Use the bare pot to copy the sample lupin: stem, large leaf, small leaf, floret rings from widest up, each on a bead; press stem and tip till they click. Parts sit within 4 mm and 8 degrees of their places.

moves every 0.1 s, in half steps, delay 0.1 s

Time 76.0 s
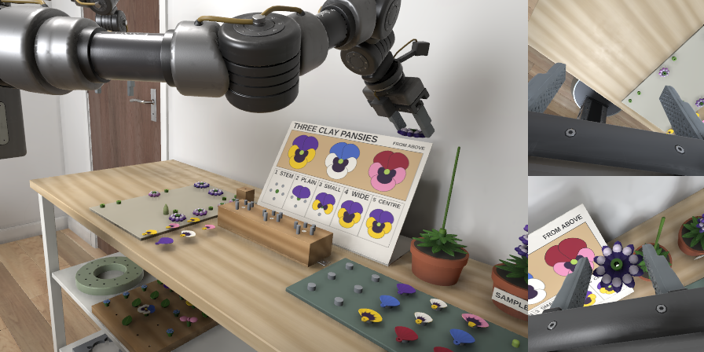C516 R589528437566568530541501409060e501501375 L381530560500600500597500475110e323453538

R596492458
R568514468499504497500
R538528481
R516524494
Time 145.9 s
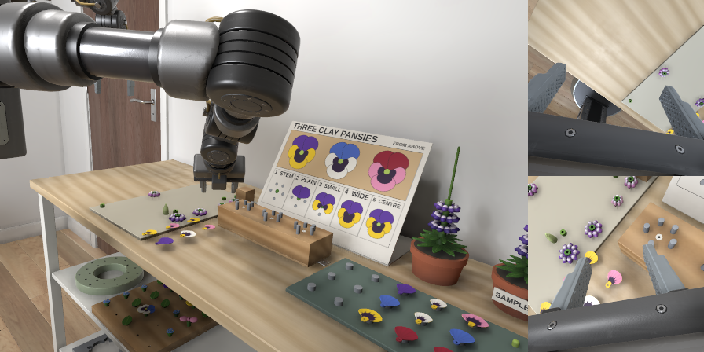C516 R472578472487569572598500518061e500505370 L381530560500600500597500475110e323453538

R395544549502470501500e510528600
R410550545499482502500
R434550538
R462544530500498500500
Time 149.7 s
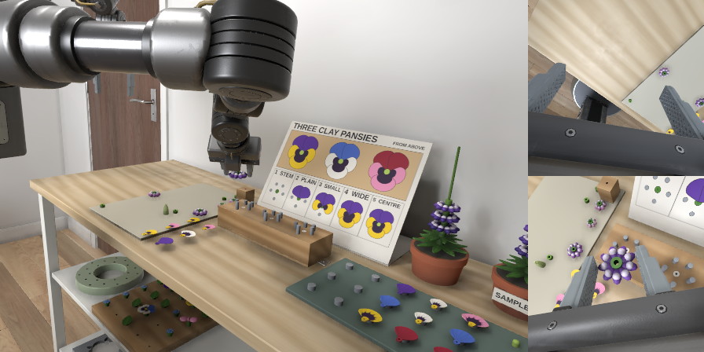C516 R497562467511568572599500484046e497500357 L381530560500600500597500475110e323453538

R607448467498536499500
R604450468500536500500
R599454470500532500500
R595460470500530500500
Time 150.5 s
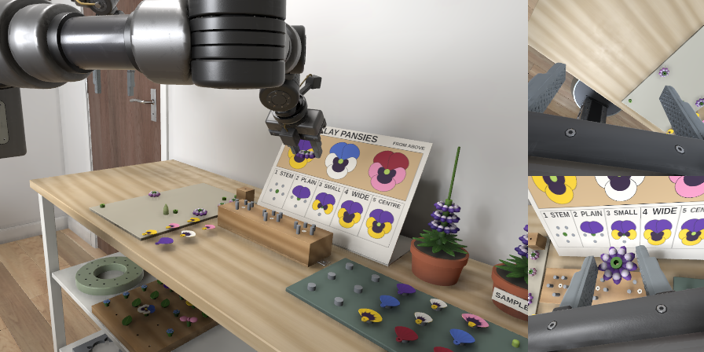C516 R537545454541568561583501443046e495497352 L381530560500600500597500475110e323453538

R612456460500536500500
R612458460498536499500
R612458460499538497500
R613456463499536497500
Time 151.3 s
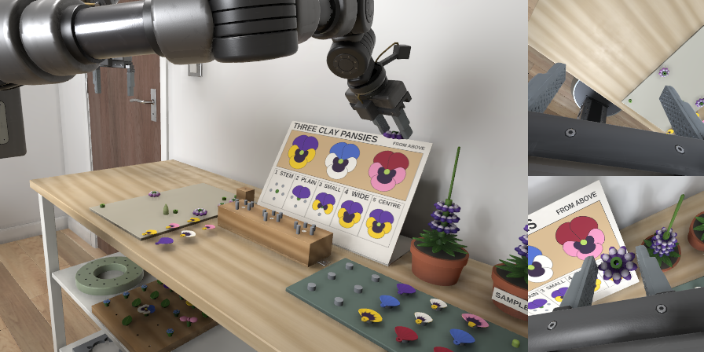C516 R578530440563569537550501413046e498488365 L381530560500600500597500475110e323453538

R609480461499528497500
R605490466
R585504473
R557522483
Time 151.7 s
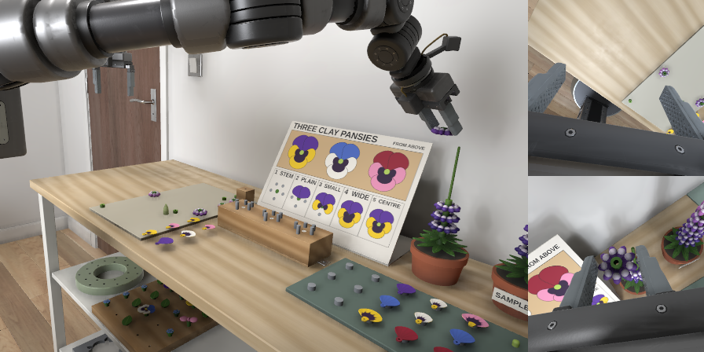C516 R599529433567569529539501408046e500486379 L381530560500600500597500475110e323453538

R527526492
hold
hold
hold
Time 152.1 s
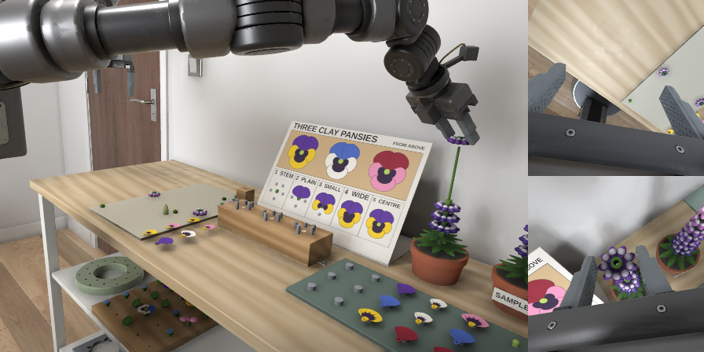C516 R601531432567568529539500408046e500487381 L381530560500600500597500475110e323453538

R500500500
hold
R502504501
R502506501
R502512501
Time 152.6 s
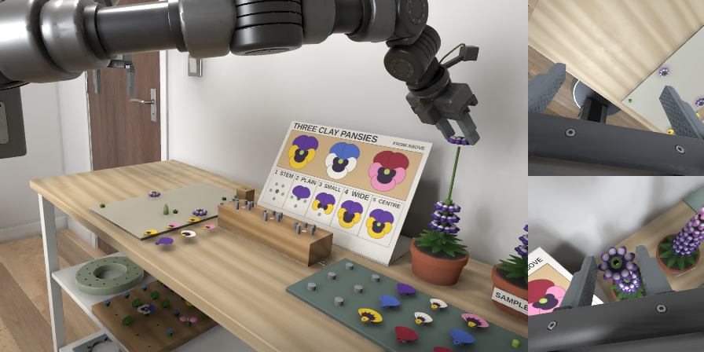C516 R601532432567568529539500408046e500488382 L381530560500600500597500475110e323453538

R502514501
R500512500
hold
hold
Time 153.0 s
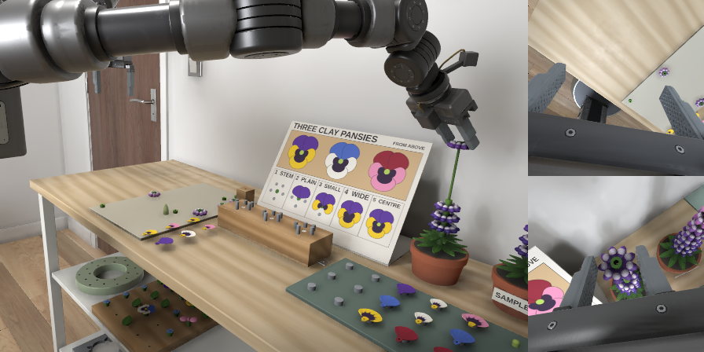C516 R601534432567568529539500408046e501489382 L381530560500600500597500475110e323453538

hold
hold
R498522499
R498550499
R499582497
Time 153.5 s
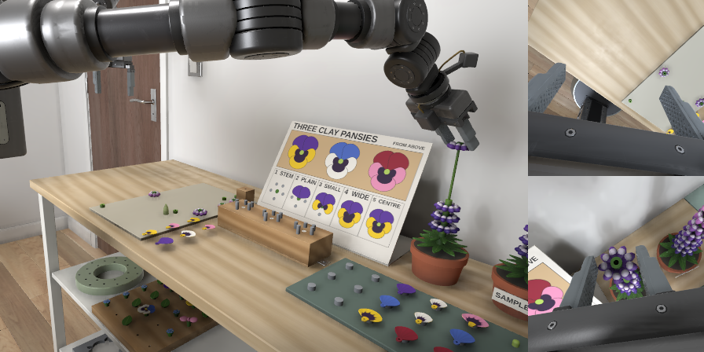C516 R601536432567568529539500408046e501491381 L381530560500600500597500475110e323453538

R503596499
R503594497
R501580498
R498556499
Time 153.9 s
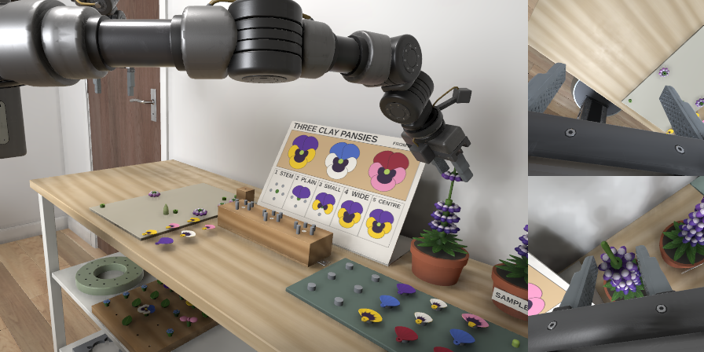C516 R601554432567568529539500408046e501499381 L381530560500600500597500475110e323453538

R498538499500502500514
hold
hold
R499498502
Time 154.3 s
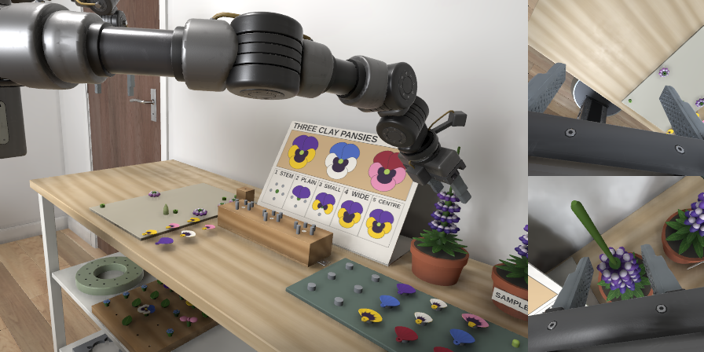C516 R601560431568568528538500408060e501501381 L381530560500600500597500475110e323453538

hold
hold
hold
R480488492
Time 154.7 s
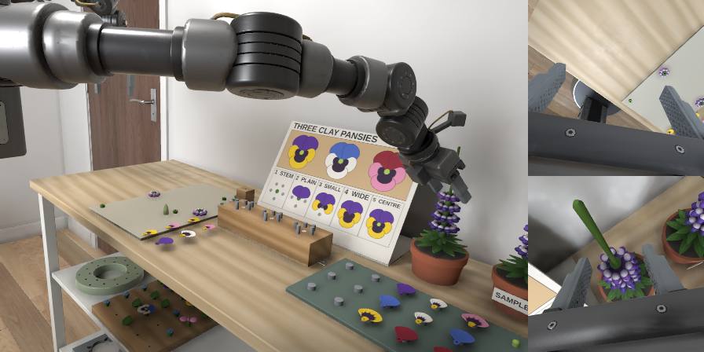C516 R601560432568568528538500408060e502502381 L381530560500600500597500475110e323453538

R459478485
R434470486
R420476495500498500500
R405490521500494500500e485488437
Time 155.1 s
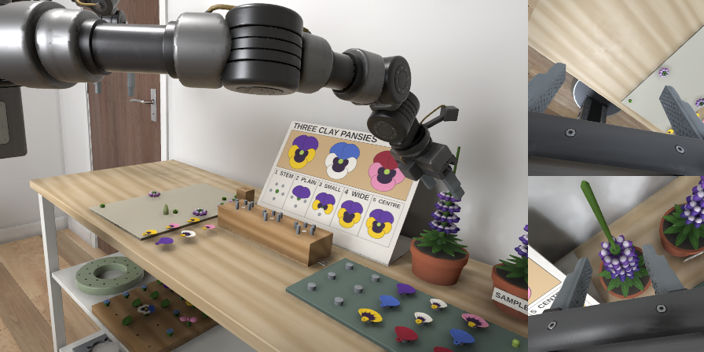C516 R593556430568568528538500408060e500499367 L381530560500600500597500475110e323453538

R396506546499488502496
R391518565499486502500
R394524568499484502489
R398528572500484500500
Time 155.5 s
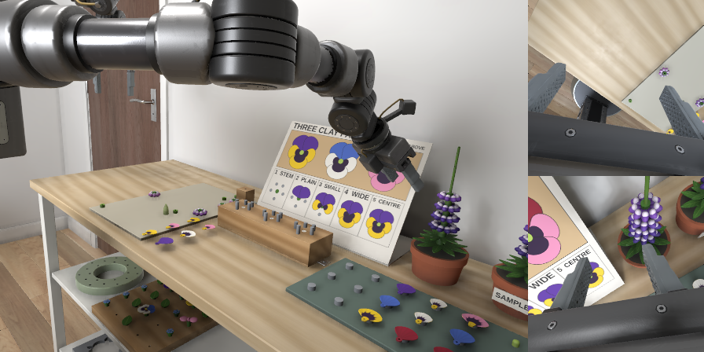C516 R571558440565568533546500411049e498499362 L381530560500600500597500475110e323453538

R402532574500484500493
R407532578500486500500
R408532581499486502493e509500545
R410534580499486502500e511498552
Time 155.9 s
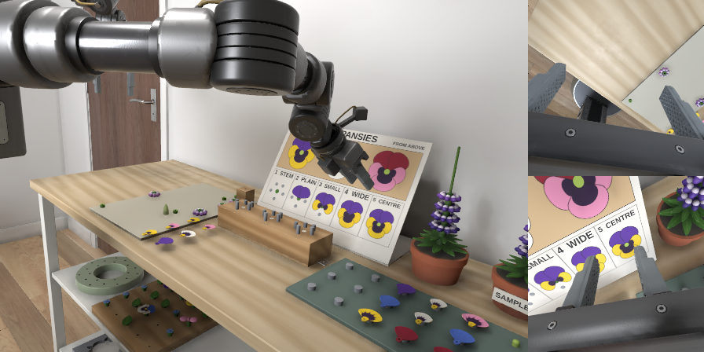C516 R555563453562568539553500415035e499500367 L381530560500600500597500475110e323453538

R409534579502486501494
R410532575502488501500
R410528575500490500497
R412524576500490500500
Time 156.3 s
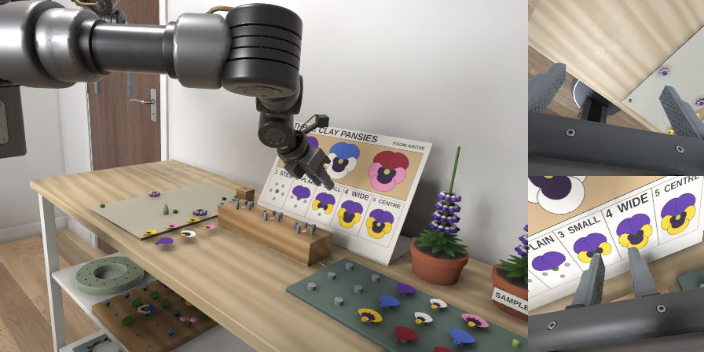C516 R538570467559568544560500420026e501501378 L381530560500600500597500475110e323453538

R410520582500490500500e504500588
R407518583500490500500
R407514587500490500500
R406518584499492502500
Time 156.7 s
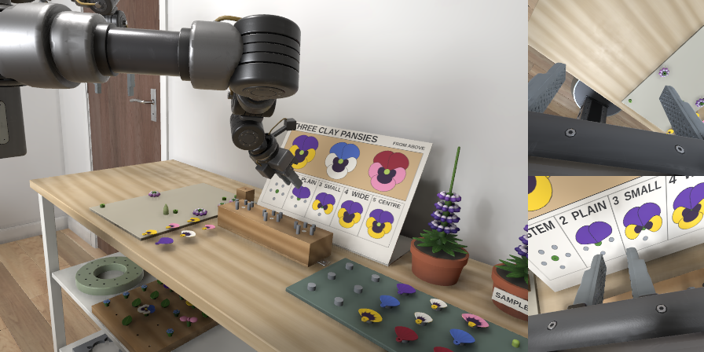C516 R520574483556568548565500424026e501502396 L381530560500600500597500475110e323453538

R409518583500492500500
R411520584500494500500e476510616
R413522583500494500500e468508614
R414524586500494500500
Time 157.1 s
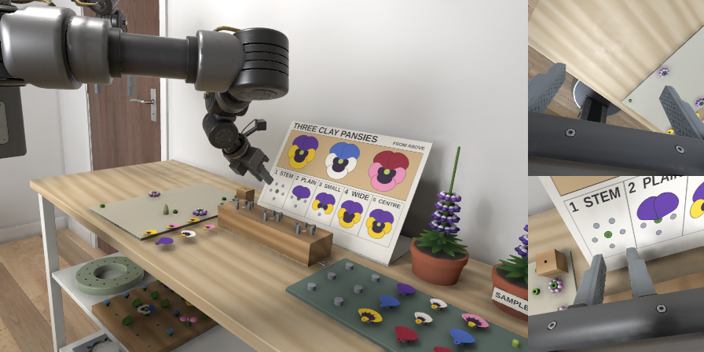C516 R501578501553568551569500428026e497504418 L381530560500600500597500475110e323453538

R417528585
R417532585500496500500
R420532584500496500500
R424540583
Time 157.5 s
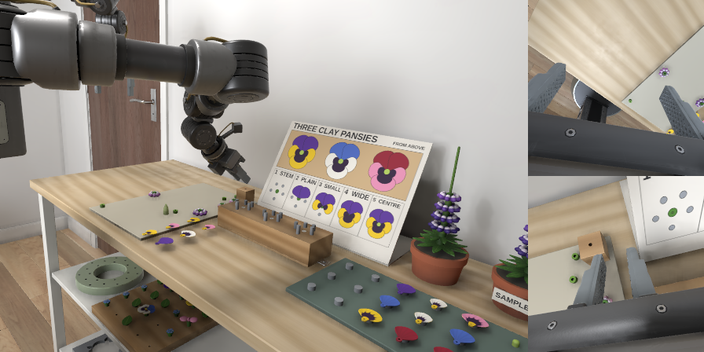C516 R485584518551568552571500430026e487509438 L381530560500600500597500475110e323453538

R436546582e434532585
R459550561
R484542539
R500528515
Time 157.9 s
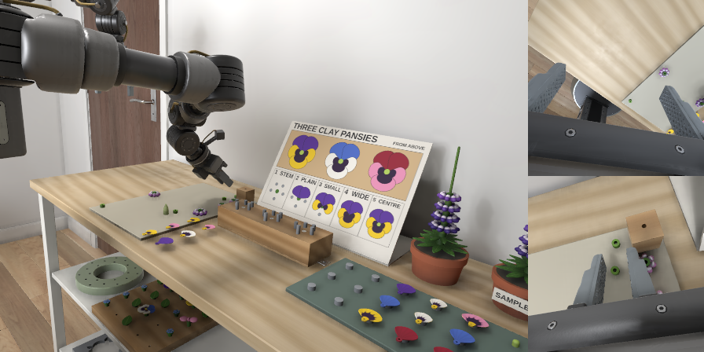C516 R476592530551568552571500430026e477515450 L380530560500600500597500475110e323453538

hold
hold
R498498499
hold
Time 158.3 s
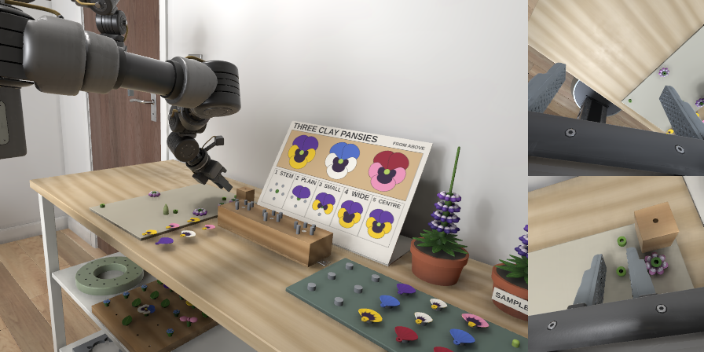C516 R477594531551568552571500430026e477516450 L381530560500600500597500475110e323453538

R500508500
R499522497
R500532496
R499532497
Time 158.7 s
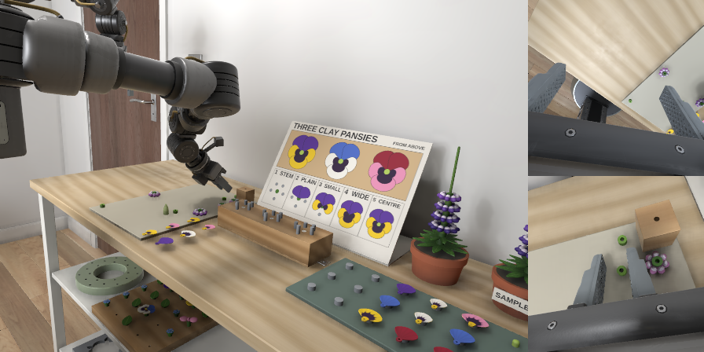C516 R476597531551568552571500430026e476518450 L381530560500600500597500475110e323453538

R501524498
R500518500
R501510498
hold
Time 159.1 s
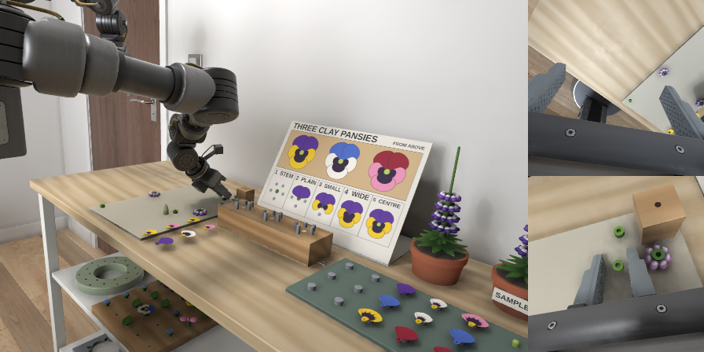C516 R477601530551568552571500430026e476520450 L381530560500600500597500475110e323453538

hold
R500500500
R500500500500500500482
hold
hold
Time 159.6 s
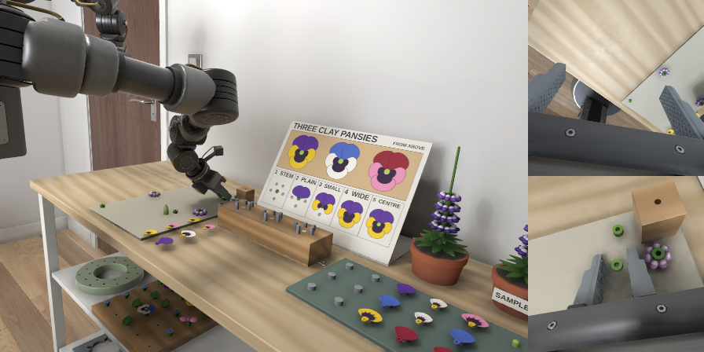C516 R477602530551568552571500430019e476520450 L381530560500600500597500475110e323453538

hold
hold
hold
R500486500
R501464498
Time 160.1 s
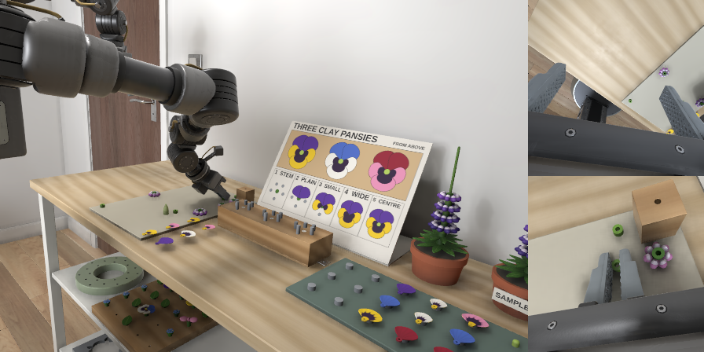C516 R477600530551568552571500430011e476520450 L381530560500600500597500475110e323453538

R512440488
R529426467
R548420446
R560424434
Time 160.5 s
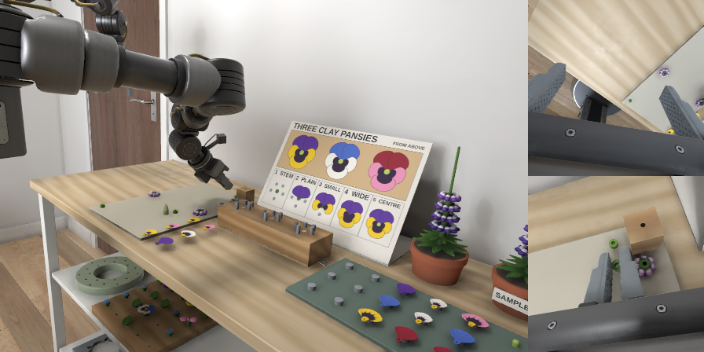C516 R481588525551568553572500430011e482512444 L380530560500600500597500475110e323453538

R567434428500502500500e556446424
R572442426500504500500
R575446423
R577448424498506499500
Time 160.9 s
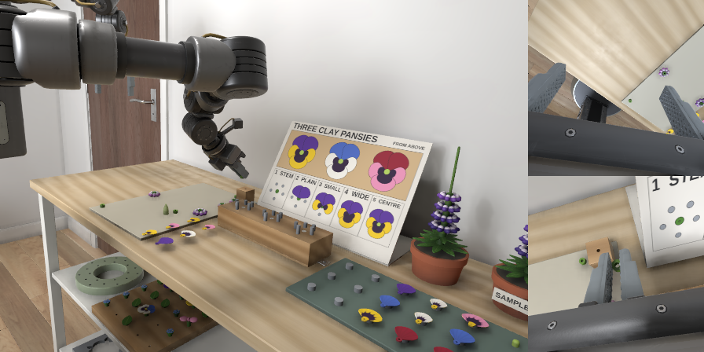C516 R494576511552568552570500429011e493503428 L381530560500600500597500475110e323453538

R580450423500506500500
R578454422500506500500
R581456421500506500500
R584454422500506500500e521472398
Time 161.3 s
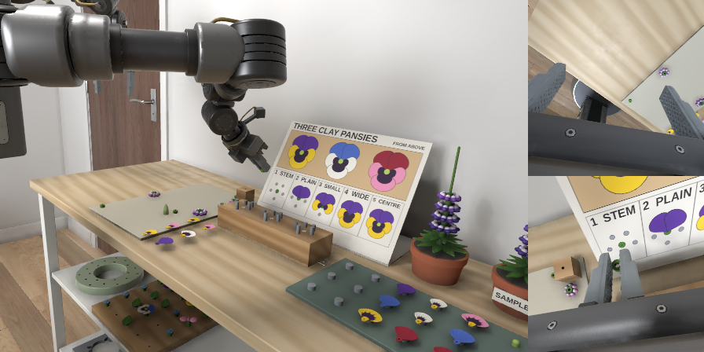C516 R510567496554568550568500426011e499498409 L381530560500600500597500475110e323453538

R590452425500508500500e514476400
R592454426499508502500e510482404
R591456432499508502500e505490415
R589456437500508500500e500486426
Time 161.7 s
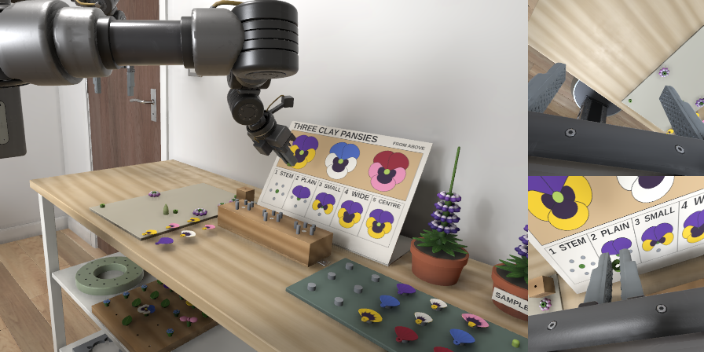C516 R529557480556568547564500423011e501494390 L381530560500600500597500475110e323453538

R587456441501510498500e499492439
R588452439498510499500e496488446
R593450439500510500500
R595450438500512500500
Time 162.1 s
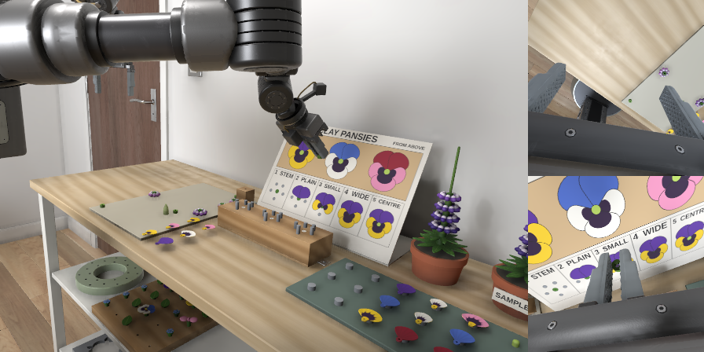C516 R544549470559568543559500419011e501492379 L381530560500600500597500475110e323453538

R595452438500512500500
R595454438500512500500
R593454437501514498500
R592452436501514498500
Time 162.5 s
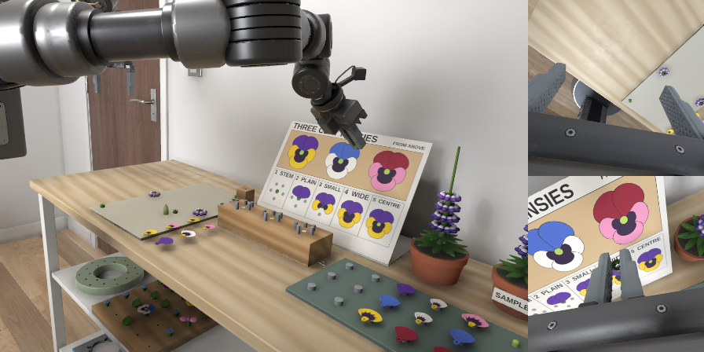C516 R563541458562568538552500415011e500492373 L381530560500600500597500475110e323453538

R592452434499514497500
R594456435500516500500e501480509
R599462435500516500500e499476517
R600464436500516500500e501478529
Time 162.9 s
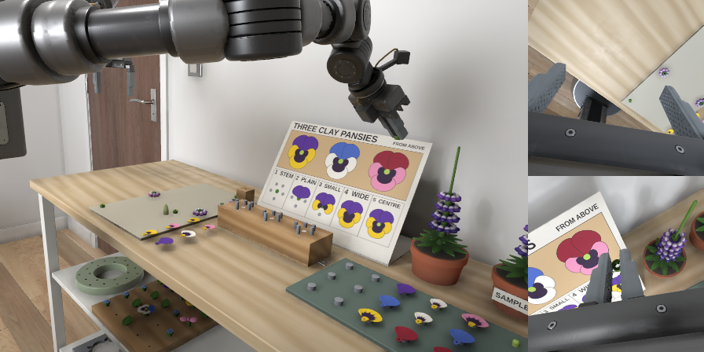C516 R584531444566568531543500410011e500488374 L381530560500600500597500475110e323453538

R596474436499512497500
R590486440
R573506450
R548520468
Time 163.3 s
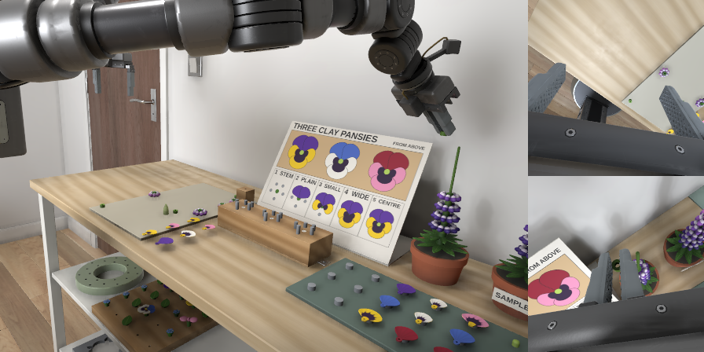C516 R598529434567568529539500408011e500487380 L381530560500600500597500475110e323453538

R523524486
hold
R500504500
hold
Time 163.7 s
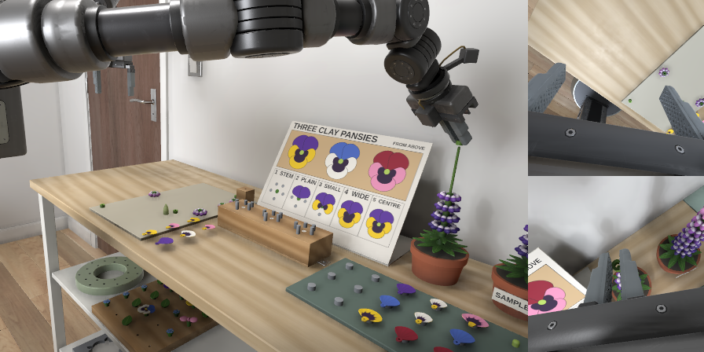C516 R601532432568568528539500408011e501488382 L381530560500600500597500475110e323453538

hold
R502500501
R502504501
R502510501
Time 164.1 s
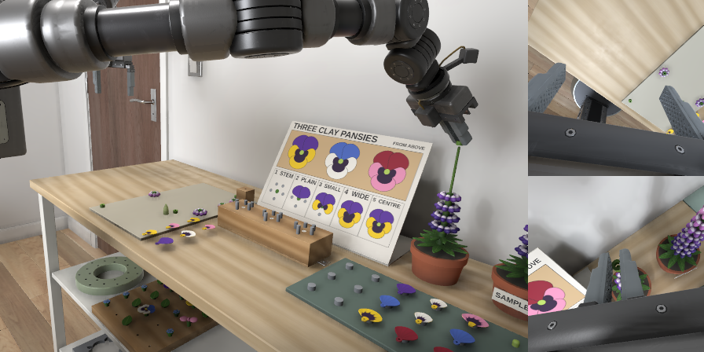C516 R602533432568568528539500408011e501489382 L381530560500600500597500475110e323453538

R500516500
R498512499
R498506499
hold
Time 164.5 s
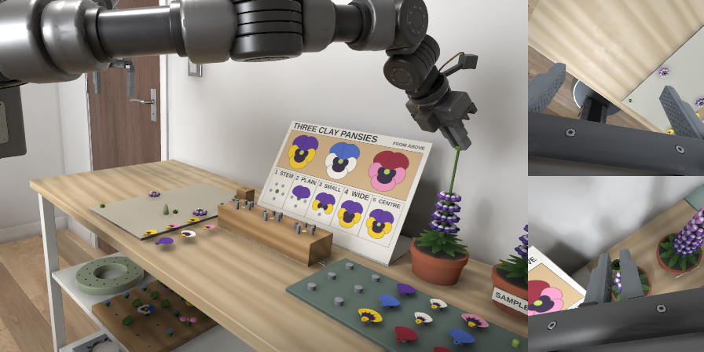C516 R602535432568568528539500408011e501490382 L381530560500600500597500475110e323453538

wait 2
R500520500
R500544500
R501570498
R501580498
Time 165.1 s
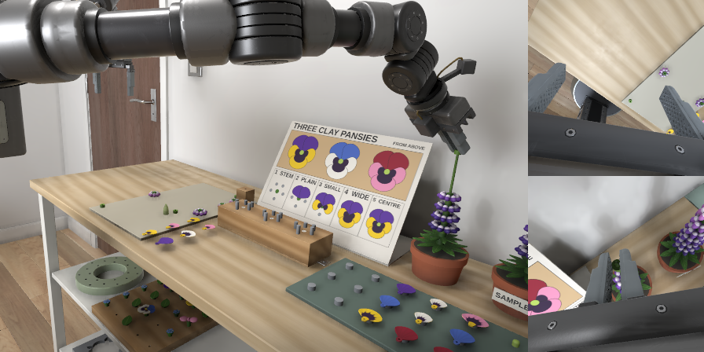C516 R601540432568568528539500408011e501493381 L381530560500600500597500475110e323453538

R500578500
R500568500
R499548502
R500532500500500500514
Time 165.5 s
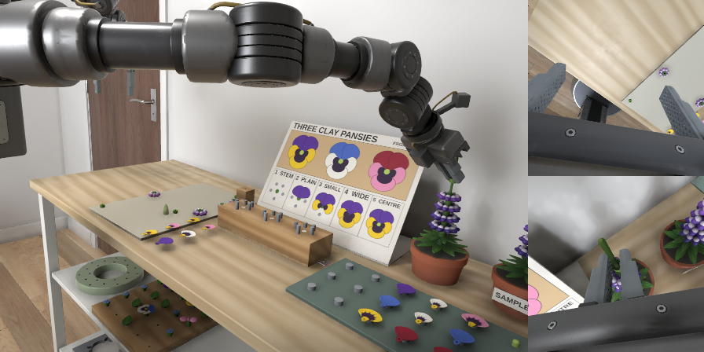C516 R602555432568568528539500408011e501500381 L381530560500600500597500475110e323453538

hold
R500504500
hold
hold
